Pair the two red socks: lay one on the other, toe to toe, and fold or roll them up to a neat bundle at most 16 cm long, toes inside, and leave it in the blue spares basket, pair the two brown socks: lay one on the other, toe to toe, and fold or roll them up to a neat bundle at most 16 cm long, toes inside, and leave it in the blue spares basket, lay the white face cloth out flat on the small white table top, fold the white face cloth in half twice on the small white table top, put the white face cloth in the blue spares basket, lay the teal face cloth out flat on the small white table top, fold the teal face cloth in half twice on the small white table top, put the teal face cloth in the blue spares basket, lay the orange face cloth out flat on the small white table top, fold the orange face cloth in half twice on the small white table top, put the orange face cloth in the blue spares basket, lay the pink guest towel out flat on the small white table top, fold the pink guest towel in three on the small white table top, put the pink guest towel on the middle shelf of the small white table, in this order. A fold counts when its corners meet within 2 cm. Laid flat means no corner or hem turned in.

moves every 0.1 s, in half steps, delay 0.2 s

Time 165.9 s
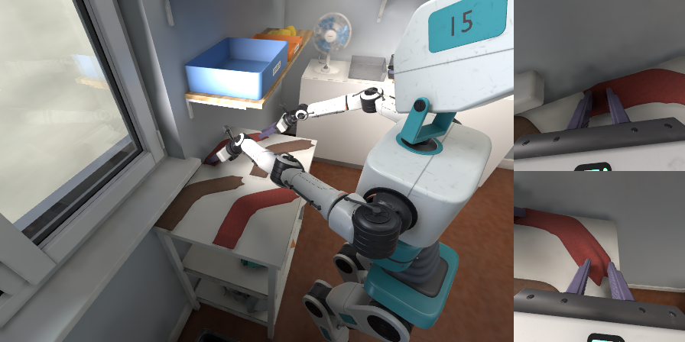C541 R501686540431566529536497593033e614620494 L441689491437566540553500585033e519629397

R502514498500500496494 L502512498498500498494
hold
hold
hold
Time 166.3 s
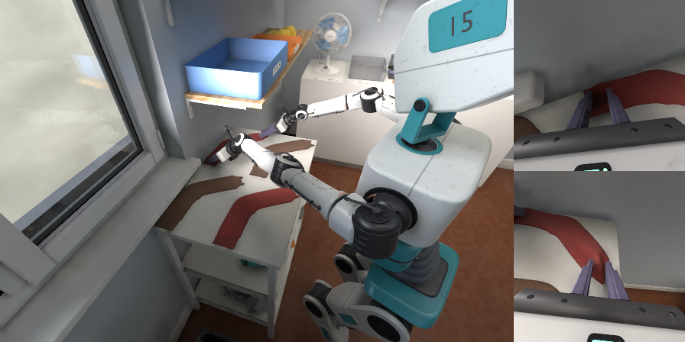C541 R501686540431566530536496593027e614619494 L441689491437566539553500585033e519629397

hold
hold
R502514500498500498495 L502512498498500500494
hold
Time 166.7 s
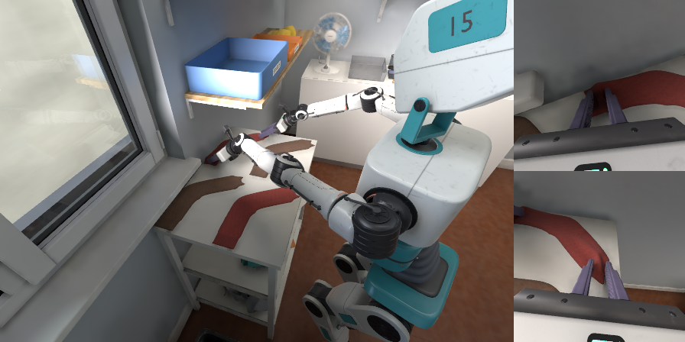C541 R501686540431566530536496593027e614619494 L441689491437566540553500585028e519629397

hold
hold
R502514498498500496494 L500512496498500498494
hold
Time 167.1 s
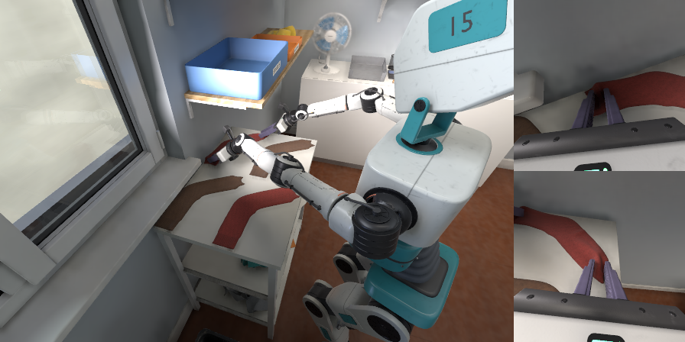C541 R501686540431566530536496593022e614620494 L441689491436566539553500585022e519629397

L500512496
hold
R502514500500500498494 L500512496498500498495
hold
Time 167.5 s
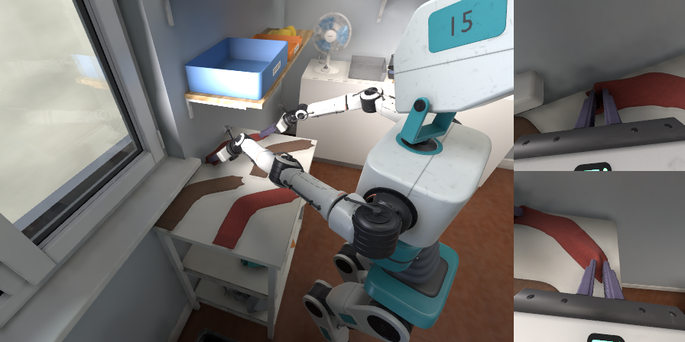C541 R501686540431566530536496593017e614620494 L441689491436566540553500585016e518629397

hold
R502514500498500496500
R502514500498500496496 L500512496498500498496
hold
